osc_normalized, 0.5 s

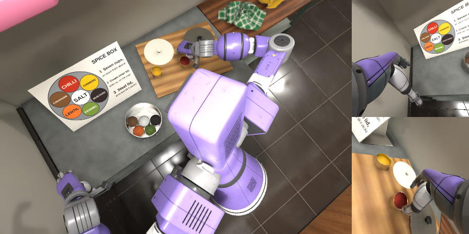R 416 -415 107, 0 -20 -98, 100 1 0, 40, tips 15 9 124, 15 84 125, 6 43 74, -10 40 66. L 391 317 325, 0 0 -100, -100 0 0, 96, tips 15 12 123, 21 -106 124, 4 -106 125, -13 -107 122. Base. Camera 180 131 1060, 9 -24 -97, -84 -54 5

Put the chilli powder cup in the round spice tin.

[-0.009, -0.062, -0.136, 0.000, 0.000, 0.000, 0.16, 0.000, 0.000, 0.000, 0.000, 0.000, 0.000, 0.000, 0.000, 0.000, 0.000, 0.000, 0.000, 0.000, 0.000, 0.000, 0.000, 0.000, 0.000, -1.00, 0.000, 0.000, 0.000, 0.000, 0.000, 0.000, 0.000, 0.000, 0.000, 0.000, 0.000, 0.000, 0.000, 0.000, 0.000]
